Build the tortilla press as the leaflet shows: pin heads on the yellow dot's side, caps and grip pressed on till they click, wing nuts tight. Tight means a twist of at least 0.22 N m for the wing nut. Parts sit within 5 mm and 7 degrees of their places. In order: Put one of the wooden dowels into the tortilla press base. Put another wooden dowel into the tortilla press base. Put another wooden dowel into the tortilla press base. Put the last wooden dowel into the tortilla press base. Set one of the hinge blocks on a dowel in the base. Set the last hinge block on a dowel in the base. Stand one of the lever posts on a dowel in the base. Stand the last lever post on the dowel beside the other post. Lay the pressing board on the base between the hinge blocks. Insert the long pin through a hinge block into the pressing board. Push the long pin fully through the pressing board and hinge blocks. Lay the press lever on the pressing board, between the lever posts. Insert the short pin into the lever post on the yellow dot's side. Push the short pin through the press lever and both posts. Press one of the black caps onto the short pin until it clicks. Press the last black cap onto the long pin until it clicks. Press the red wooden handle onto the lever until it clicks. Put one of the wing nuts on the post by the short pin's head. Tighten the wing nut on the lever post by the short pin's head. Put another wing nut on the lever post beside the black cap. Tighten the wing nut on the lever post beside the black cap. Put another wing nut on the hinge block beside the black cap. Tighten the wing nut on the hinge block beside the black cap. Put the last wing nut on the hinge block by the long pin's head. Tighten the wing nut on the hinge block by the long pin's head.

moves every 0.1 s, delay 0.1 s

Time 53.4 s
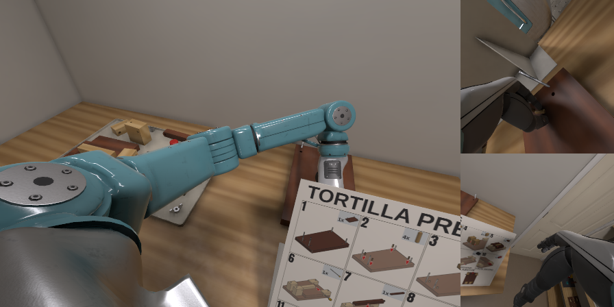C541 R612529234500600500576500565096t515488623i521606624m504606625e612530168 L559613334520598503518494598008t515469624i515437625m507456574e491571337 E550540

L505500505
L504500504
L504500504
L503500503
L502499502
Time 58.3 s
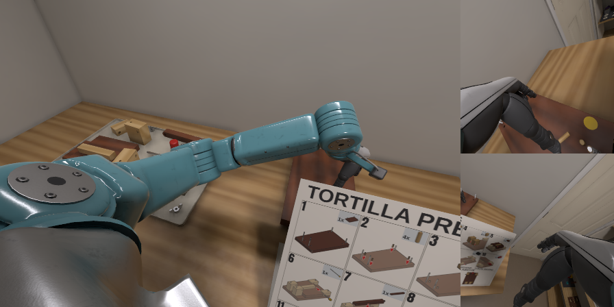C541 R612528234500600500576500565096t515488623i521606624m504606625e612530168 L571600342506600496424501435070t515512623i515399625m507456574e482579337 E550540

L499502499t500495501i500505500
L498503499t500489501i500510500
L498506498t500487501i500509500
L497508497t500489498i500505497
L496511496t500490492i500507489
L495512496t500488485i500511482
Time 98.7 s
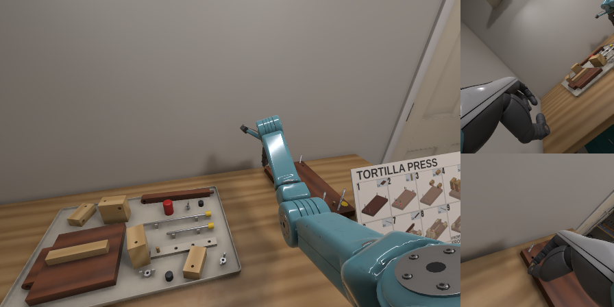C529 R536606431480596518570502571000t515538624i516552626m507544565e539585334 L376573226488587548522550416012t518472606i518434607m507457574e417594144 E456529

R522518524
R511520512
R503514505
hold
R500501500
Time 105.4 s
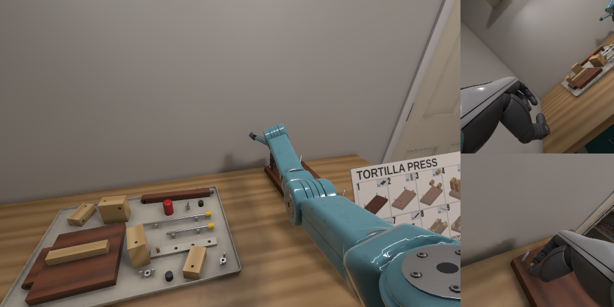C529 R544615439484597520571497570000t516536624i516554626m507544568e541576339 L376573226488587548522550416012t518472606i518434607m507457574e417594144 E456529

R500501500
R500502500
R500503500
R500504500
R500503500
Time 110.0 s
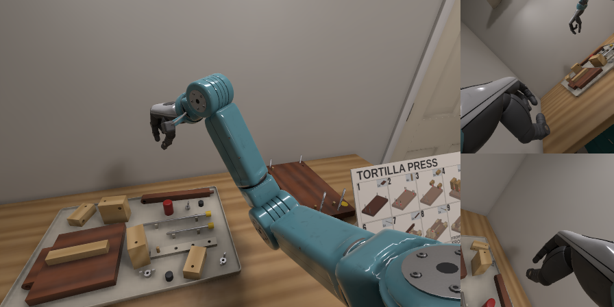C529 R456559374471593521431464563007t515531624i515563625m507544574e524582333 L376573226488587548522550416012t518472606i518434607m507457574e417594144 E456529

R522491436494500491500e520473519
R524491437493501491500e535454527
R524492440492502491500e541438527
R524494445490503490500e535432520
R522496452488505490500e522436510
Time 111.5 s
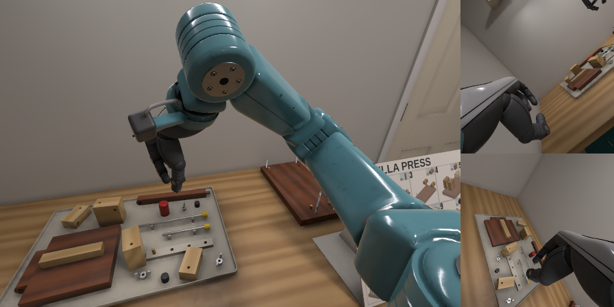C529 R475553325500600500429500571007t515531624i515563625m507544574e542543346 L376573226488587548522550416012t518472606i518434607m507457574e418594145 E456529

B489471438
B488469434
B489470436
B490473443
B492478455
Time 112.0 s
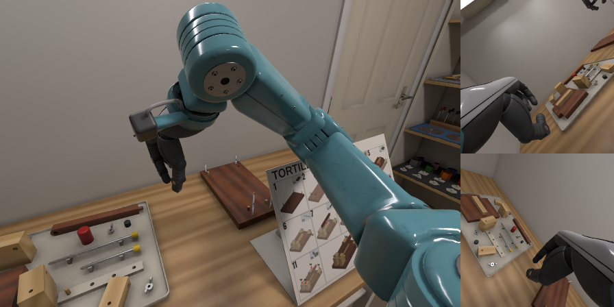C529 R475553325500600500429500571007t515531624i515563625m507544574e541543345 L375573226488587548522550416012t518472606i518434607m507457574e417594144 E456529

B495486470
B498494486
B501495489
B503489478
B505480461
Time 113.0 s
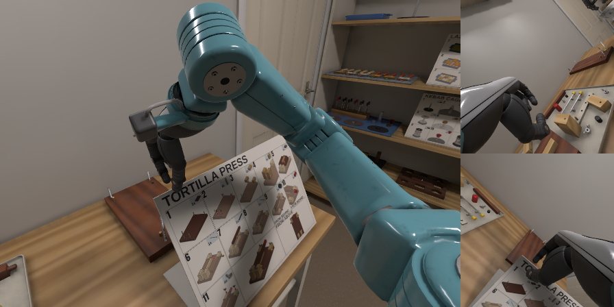C529 R475553325500600500430500571007t515531624i515563625m507544574e542543346 L376573226488587548522550416012t518472606i518434607m507457574e417594144 E456529

B505477455
B503486471
B501494487
B504496489
B510491477
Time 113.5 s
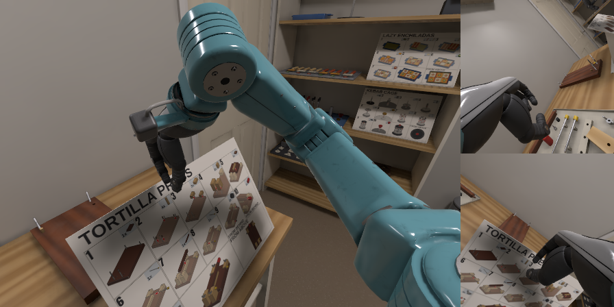C529 R475553325500600500429500571007t515531624i515563625m507544574e541543345 L375573226487587548522549416012t518472606i518434607m507457574e416594144 E456529

B517484459
B522477445
B525473436
B526472434
B525474437
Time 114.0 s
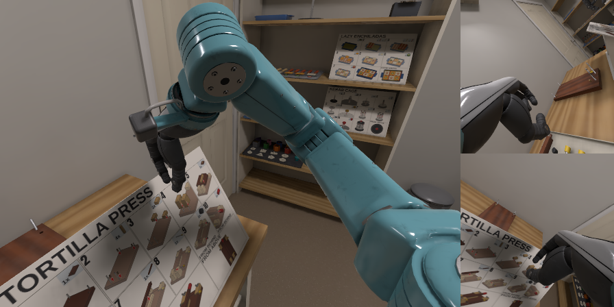C529 R475553325500600500430500571007t515531624i515563625m507544574e542543346 L376573226488587548522550416012t518472606i518434607m507457574e417594144 E456529

B522478445
B516483458
B510490474
hold
hold
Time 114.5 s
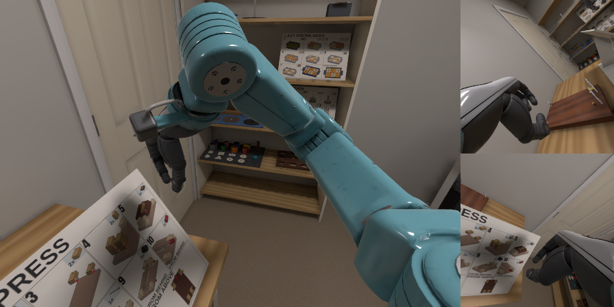C529 R475553325500600500429500571007t515531624i515563625m507544574e541543345 L375573226488587548522549416012t518472606i518434607m507457574e417594144 E456529

hold
hold
hold
hold
hold
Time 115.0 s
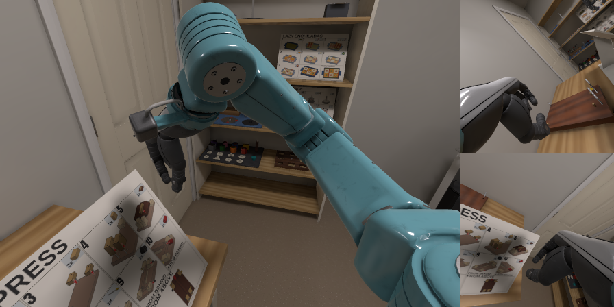C529 R475553325500600500429500571007t515531624i515563625m507544574e541543345 L376573226488587548522550416012t518472606i518434607m507457574e417594144 E456529

E503500
E517500
E541500
E571499
E600499
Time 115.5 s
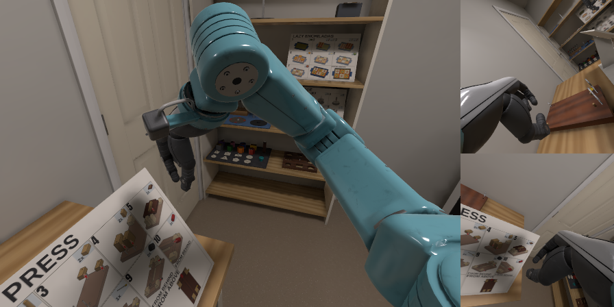C529 R482553327500600500434500575007t515531624i515563625m507544574e549543343 L376573234491587549517550415012t518472606i518434607m507457574e412594150 E459529

E625499
E645498
E658498
E664498
E661498
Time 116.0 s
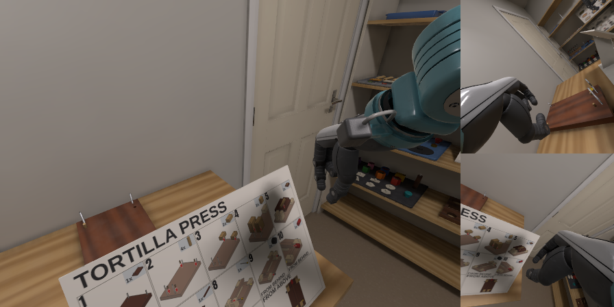C528 R547553317500600500495500600007t515531624i515563625m507544574e609544288 L406573310523587544460550423012t518472606i518434607m507457574e382594222 E498528

E651498
E633498
E609499
E580499
E548500
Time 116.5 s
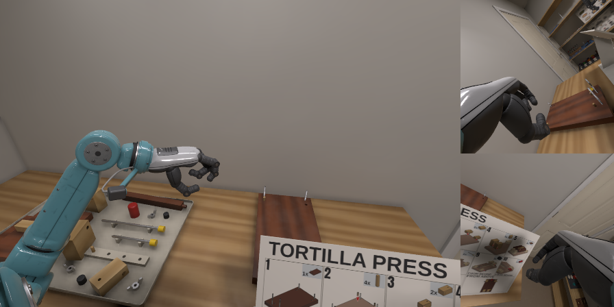C528 R596553258500600500568500574007t515531624i515563625m507544574e619544193 L493573353548587515417550474012t518472606i518434607m507457574e413594308 E543527

hold
hold
hold
hold
hold
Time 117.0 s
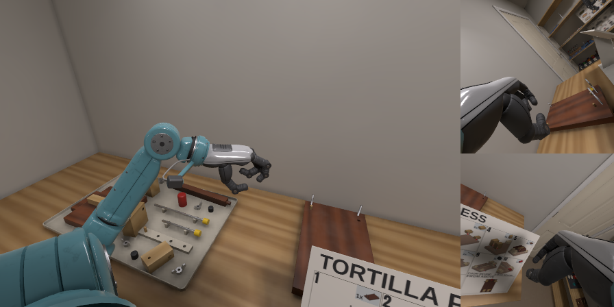C528 R600553242500600500579500561007t515531624i515563625m507544574e612544173 L514573353549587506414550488012t518472606i518434607m507457574e427594322 E553527

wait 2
Lt500502504i499497506
Lt500511513i497486515
Lt499525517i497471516
Lt498534512i499468509
Lt499527504i501481502
Lt499514499i501490498
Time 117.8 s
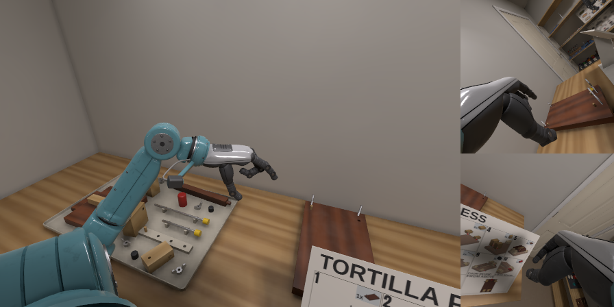C528 R600553242500600500579500561007t515531624i515563625m507544574e612544173 L514573353549587506414550488059t516503625i514400625m507457574e427594322 E553527

Lt499506498
hold
hold
Li500496499
hold
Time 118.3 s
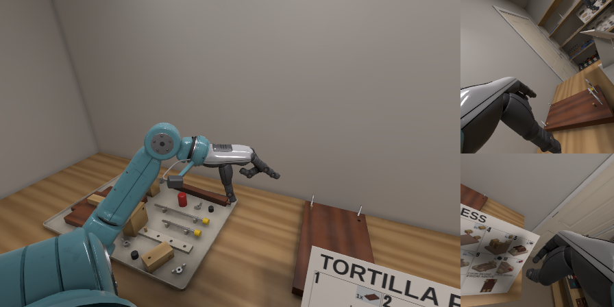C528 R600553242500600500579500561007t515531624i515563625m507544574e612544173 L514573353549587506414550488070t515512623i515398625m507457574e427594322 E553527

hold
hold
L493504508502496502500t500490502i500503501
L484509517504492505500t500485502i500508502
L472514524506488508500t500483501i500511501
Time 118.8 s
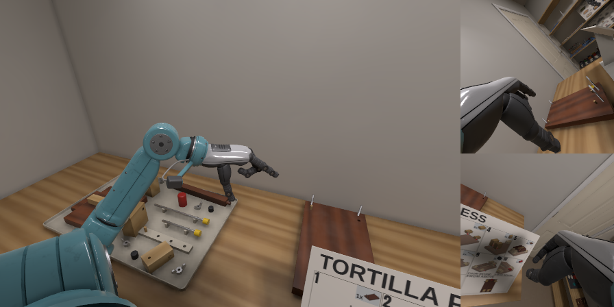C528 R600553242500600500579500561007t515531624i515563625m507544574e612544173 L512574355547587510414548486066t515507624i515396624m507457574e427594321 E553527

L463518527507485510500t500488500i500514500
L454522526507482512500t500489500i500511500
L447525524507480514500t500487500i500512500
L443526519507480515500t500485500i500513500
L441526514506480516500t500489500i500512500
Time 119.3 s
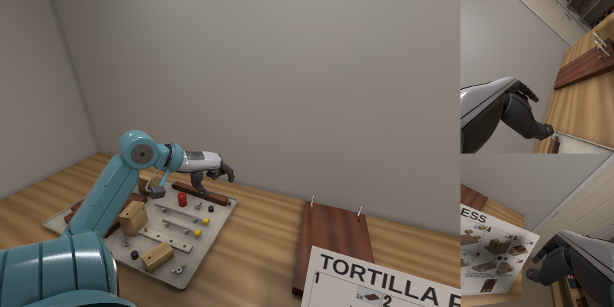C528 R600553242500600500579500561007t515531624i515563625m507544574e612544173 L488585369523592531413534465033t515485625i515417625m507457574e420597312 E553527

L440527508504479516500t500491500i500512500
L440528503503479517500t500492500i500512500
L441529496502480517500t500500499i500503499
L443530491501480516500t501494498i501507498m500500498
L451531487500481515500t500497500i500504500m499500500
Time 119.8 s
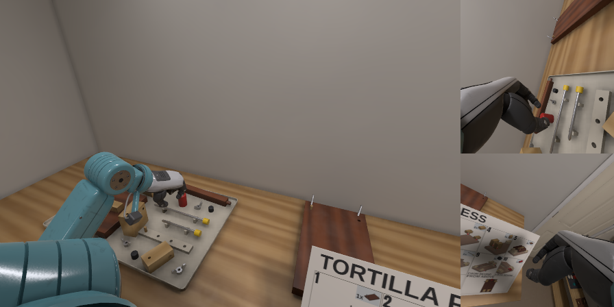C528 R600553242500600500579500561007t515531624i515563625m507544574e612544173 L456600371484591538424513436015t515474624i515432625m507457574e413600293 E553527

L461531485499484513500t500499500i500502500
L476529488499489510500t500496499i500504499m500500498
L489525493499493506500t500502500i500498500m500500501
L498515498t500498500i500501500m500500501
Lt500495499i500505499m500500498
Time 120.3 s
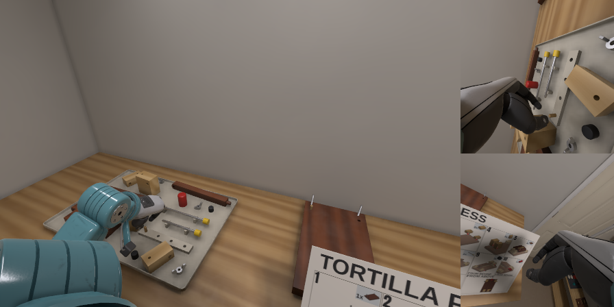C528 R600553242500600500579500561007t515531624i515563625m507544574e612544174 L440614365461587531439500421009t516470623i516436624m506457573e412603277 E553527

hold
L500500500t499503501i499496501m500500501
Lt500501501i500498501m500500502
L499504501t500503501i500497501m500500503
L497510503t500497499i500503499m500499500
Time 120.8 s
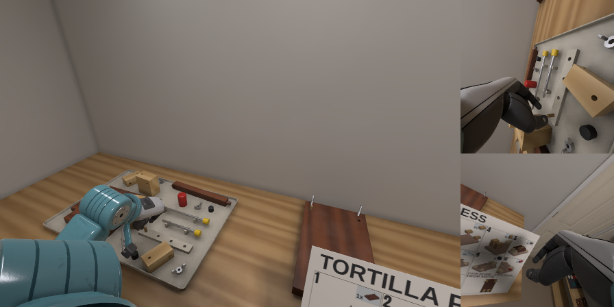C528 R600553242500600500579500561007t515531624i515563625m507544574e612544173 L440615365461587531439500421007t515469624i516437625m506457573e413603276 E553527

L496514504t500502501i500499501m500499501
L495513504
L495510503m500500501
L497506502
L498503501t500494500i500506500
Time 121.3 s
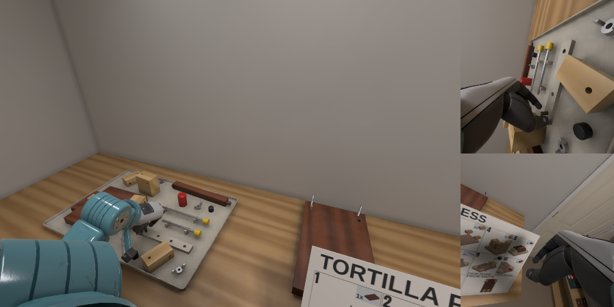C528 R600553242500600500579500561007t515531624i515563625m507544574e612544173 L438620367461587530439500421010t515471625i516436626m506456574e414604274 E553527

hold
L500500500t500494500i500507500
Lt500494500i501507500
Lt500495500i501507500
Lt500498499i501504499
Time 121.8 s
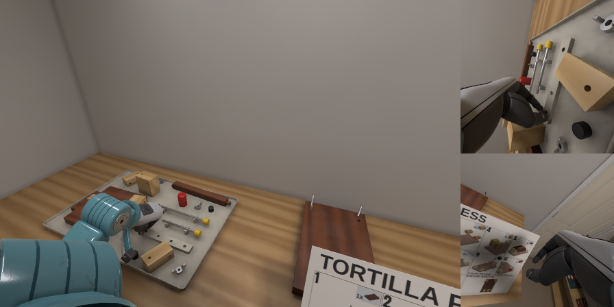C528 R600553242500600500579500561007t515531624i515563625m507544574e612544173 L438621367461587531439500421000t515464625i516443627m506456574e414604274 E553527

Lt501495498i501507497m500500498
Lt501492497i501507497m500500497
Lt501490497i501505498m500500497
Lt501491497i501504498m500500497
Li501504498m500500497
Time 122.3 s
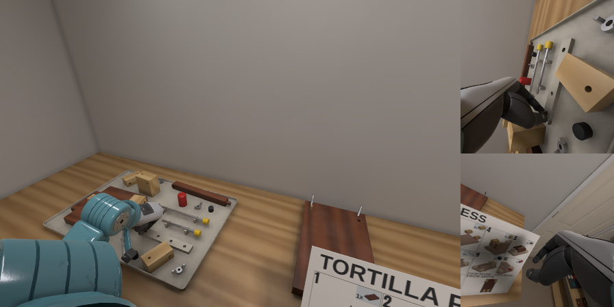C528 R600553242500600500579500561007t515531624i515563625m507544574e612544173 L438621367461587531439500421000t515465625i517447626m506456571e414604274 E553527

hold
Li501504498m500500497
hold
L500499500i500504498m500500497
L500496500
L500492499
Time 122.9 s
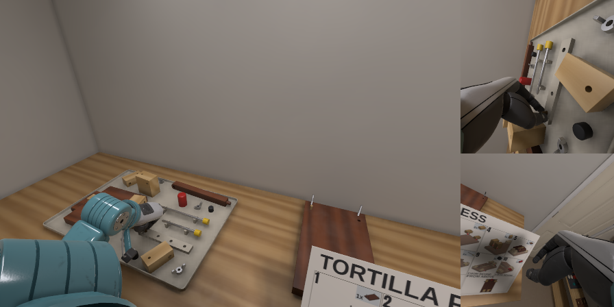C528 R600553242500600500579500561007t515531624i515563625m507544574e612544173 L438621367461587530439500421000t515465625i517447626m506456566e414604274 E553527

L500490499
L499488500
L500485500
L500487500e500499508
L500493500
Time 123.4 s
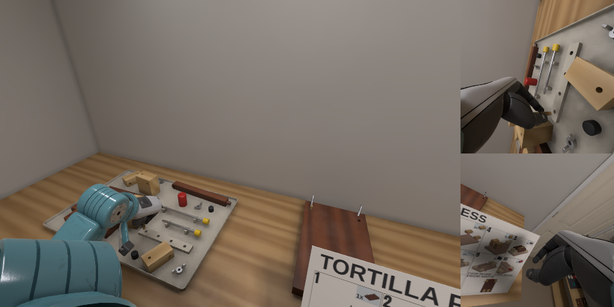C528 R600553242500600500579500561007t515531624i515563625m507544574e612544173 L438614367461587531439500421000t515465625i516447626m506456565e412602277 E553527

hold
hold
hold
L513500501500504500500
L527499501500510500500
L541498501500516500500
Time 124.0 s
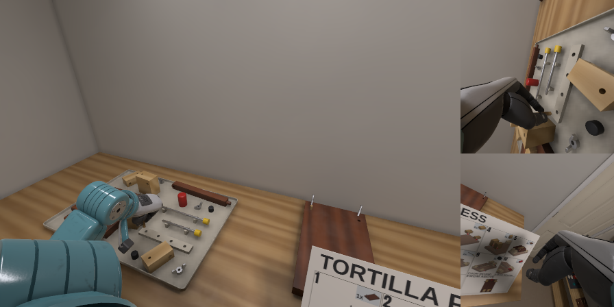C528 R600553242500600500579500561007t515531624i515563625m507544574e612544174 L440614367461587531437500422000t515465625i516447626m506456565e413603278 E553527

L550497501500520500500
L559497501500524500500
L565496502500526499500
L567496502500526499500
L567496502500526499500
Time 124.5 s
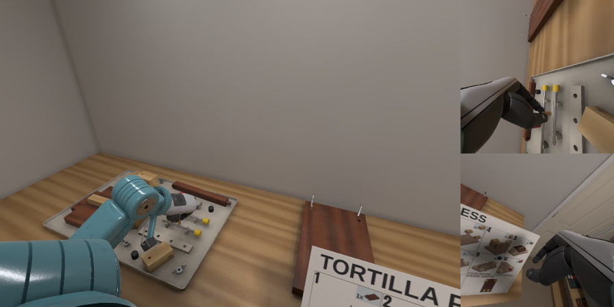C528 R600553242500600500579500561007t515531624i515563625m507544574e612544174 L467612368475587543413500450000t515465625i516447626m506456565e413601292 E553527

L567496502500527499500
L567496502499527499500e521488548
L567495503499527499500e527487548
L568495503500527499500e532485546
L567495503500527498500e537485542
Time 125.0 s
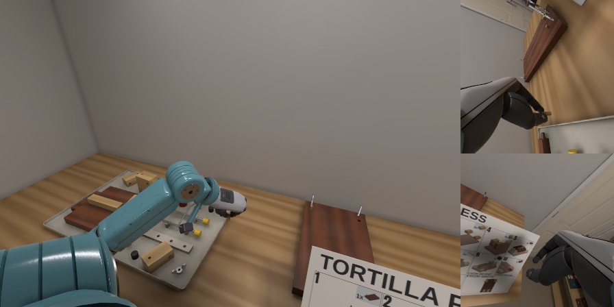C528 R600553242500600500579500561007t515531624i515563625m507544574e612544174 L503610370498587549400500495000t515465625i516447626m506456565e423595317 E553527

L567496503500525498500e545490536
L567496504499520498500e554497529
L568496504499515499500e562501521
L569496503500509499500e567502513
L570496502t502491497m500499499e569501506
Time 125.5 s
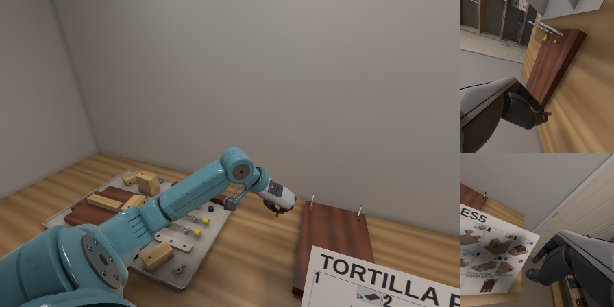C528 R599553242500600500579500561007t515531624i515563625m507544574e612544173 L538608372517587546406501533000t515465625i516447626m506456565e448591334 E553527

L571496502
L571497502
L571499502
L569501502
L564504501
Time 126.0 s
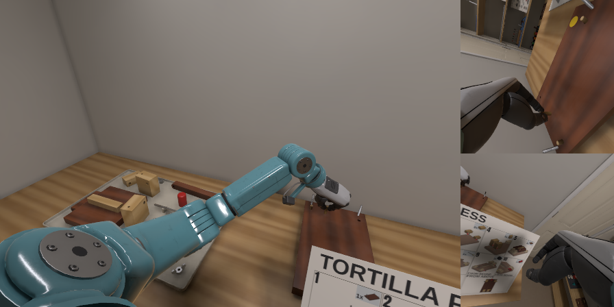C528 R599553242500600500579500561007t515531624i515563625m507544574e612544174 L574607373518587545407501537000t516465625i516447626m506455565e483587335 E553527

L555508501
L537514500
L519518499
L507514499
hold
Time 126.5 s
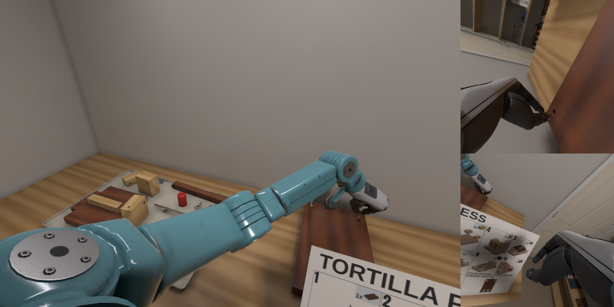C528 R599553242500600500579500561007t515531624i515563625m507544574e612544174 L597612374519587545407501537000t516465624i516447626m506455565e505577329 E553527

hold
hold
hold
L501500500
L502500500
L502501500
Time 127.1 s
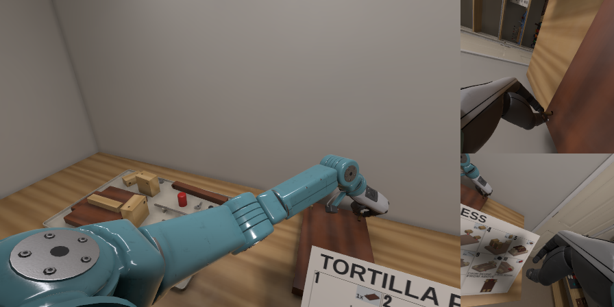C528 R599553242500600500579500561007t515531624i515563625m507544574e612544174 L598614374519587546407501536000t516465624i516447626m506455565e506578329 E553527

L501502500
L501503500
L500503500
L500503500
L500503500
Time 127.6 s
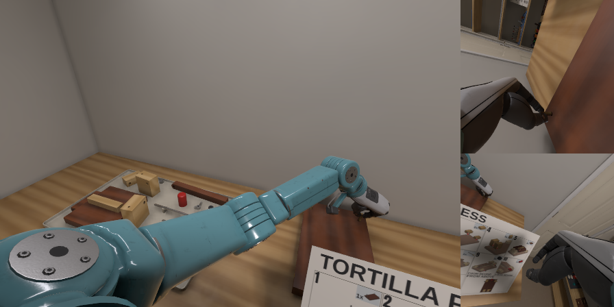C528 R599553242500600500579500561007t515531624i515563625m507544574e612544173 L599615374519587546407501537000t516465624i516447626m506455565e507577328 E553527

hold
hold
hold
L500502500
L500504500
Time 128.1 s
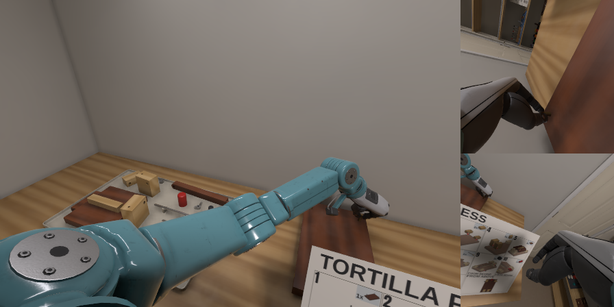C528 R599553242500600500579500561007t515531624i515563625m507544574e612544174 L599615374519587546407501536000t516465624i516447626m506455565e507578328 E553527

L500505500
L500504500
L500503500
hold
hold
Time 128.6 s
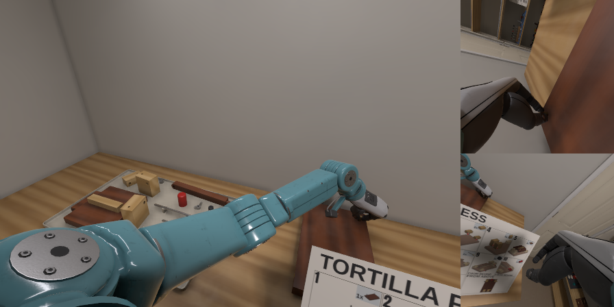C528 R599553242500600500579500561007t515531624i515563625m507544574e612544174 L599617374519587546407501536000t516465624i516447626m506455565e507578328 E553527

hold
Lt501495499i500502500
Lt500499500i500499500
Lt500501500i500499500
Lt500502500i500499500
Lt500502500i499498501
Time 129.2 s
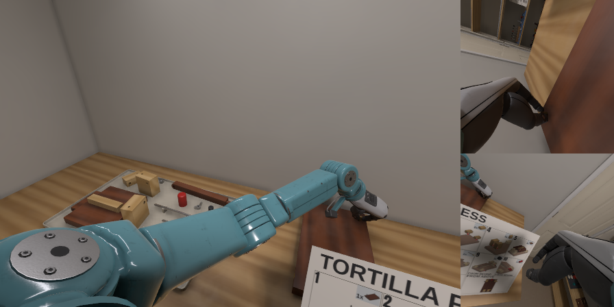C528 R599553242500600500579500561007t515531624i515563625m507544574e612544174 L599617374519587546407501536001t516466625i516445626m506455565e507578328 E553527

Lt500503500
Lt500506500i499492500m500500502
Lt500503500i499493499
Lt500500499i500495499m500502505
Lt500497499m500501504
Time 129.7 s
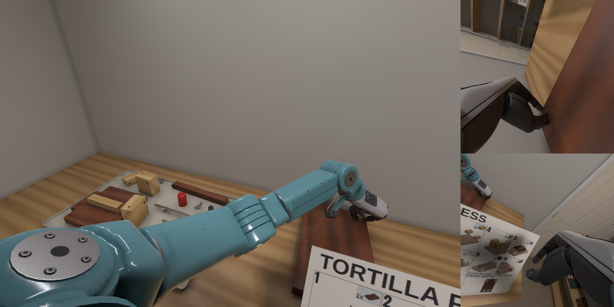C528 R599553242500600500579500561007t515531624i515563625m507544574e612544174 L599617374519587546407501536009t515471625i515439626m506455566e507578328 E553527

Lt500498500
Lm500500502
L500495500m500500502
L500486500m500500502
L500477500m500500502
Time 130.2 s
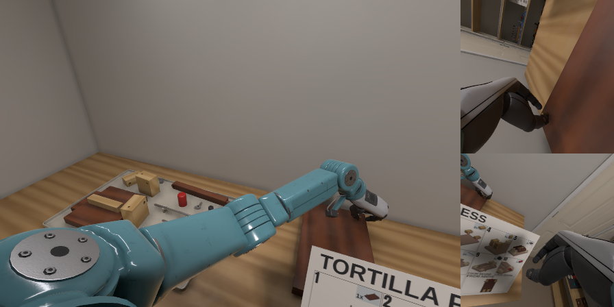C528 R599553242500600500579500561007t515531624i515563625m507544574e612544174 L599616374519587546407501536007t516469625i516437626m506457571e507578328 E553527

L500472500m500500502
L500477500m500500502
L500488500
hold
hold
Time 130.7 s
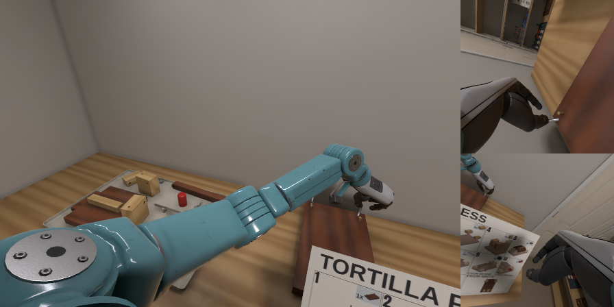C528 R599553242500600500579500561007t515531624i515563625m507544574e612544174 L599606374519587546407501536007t516469625i516437626m506457574e507575330 E553527

hold
B498504500
B492514501
B483527501
B476539502
B473545502
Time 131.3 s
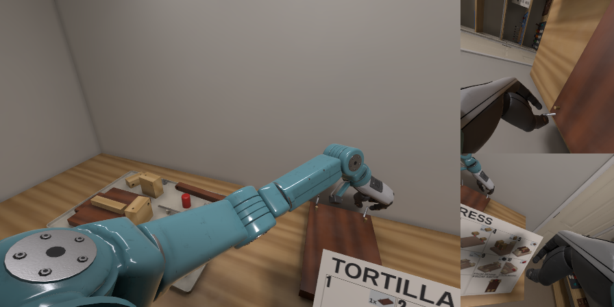C528 R599553242500600500579500561007t515531624i515563625m507544574e611544174 L598606374519587546407501536007t516469625i516437626m506457574e506575330 E553527

B474544502
B478537502
L501500499 B485525501
B494511500
hold
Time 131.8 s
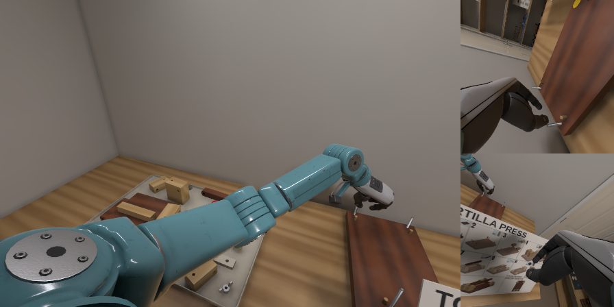C528 R600553241500600500579500561007t515531624i515563625m507544574e613544173 L599606374519587546407502537007t516469625i516437626m506457574e508575329 E553527

hold
hold
hold
hold
hold
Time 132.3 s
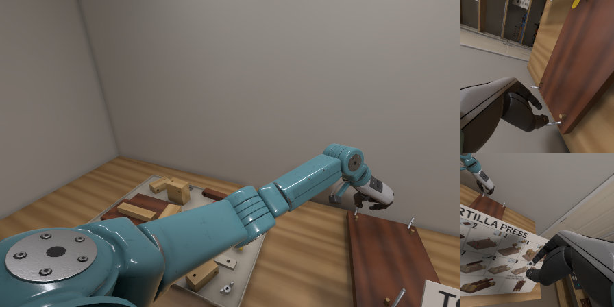C528 R600553242500600500579500561007t515531624i515563625m507544574e612544173 L599606374519587546407501536007t516469625i516437626m506457574e507575330 E553527

E499500
E486500
E464501
E447502
E450502
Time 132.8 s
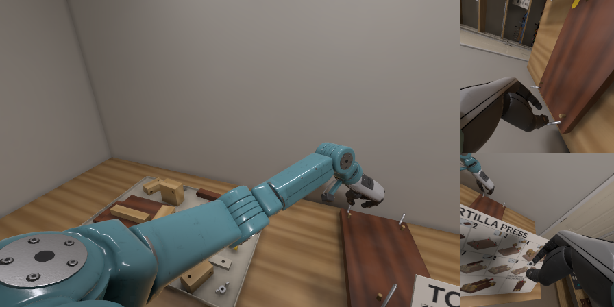C528 R599553247500600500576500565007t515531624i515563625m507544574e615544180 L591606379517587547405501531007t516469625i516437626m506457574e501575330 E550528

hold
hold
hold
hold
hold
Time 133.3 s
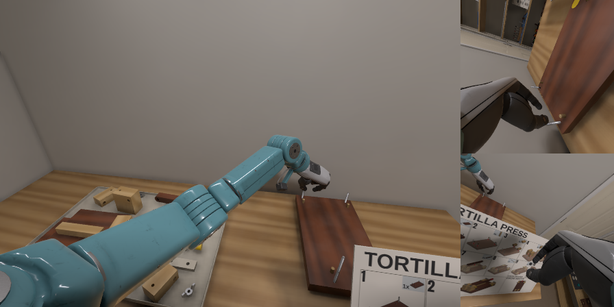C528 R594553264500600500563500578007t515531624i515563625m507544574e621544200 L563606393508587549401501515007t516469625i516437626m506457574e484575329 E540528

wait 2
Lt500501500i500499500
Lt499509502i500489502m499499510
Lt499524502i502474502m498490530
Lt500535500i505465500m498464546
Lt501533497i505471497m500443538
Li506482496m502455518
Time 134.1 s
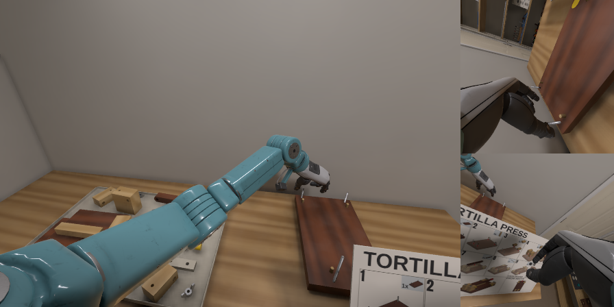C528 R594553264500600500563500578007t515531624i515563625m507544574e621544200 L563606393508587549401501514062t515498626i519406627m504435617e484575329 E540528

Lm502473502
Lm501488499
Li501499500
hold
hold
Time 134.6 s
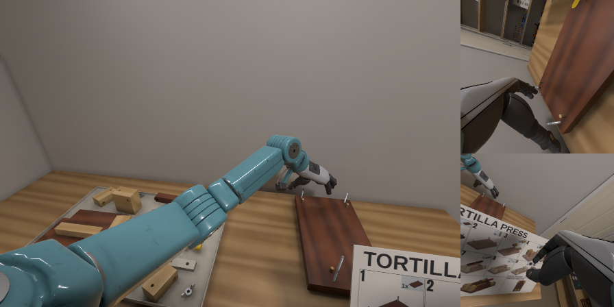C528 R594553264500600500563500578007t515531624i515563625m507544574e621544200 L563606393508587549401501514096t516512623i524393624m506394625e484575329 E540528

hold
L488500498498506500500t500492501i500505501m500505500
L476500494496512501500m500506500
L463499490494517502500i500505501m500506501
L456498484493522503500t499497500m500501500
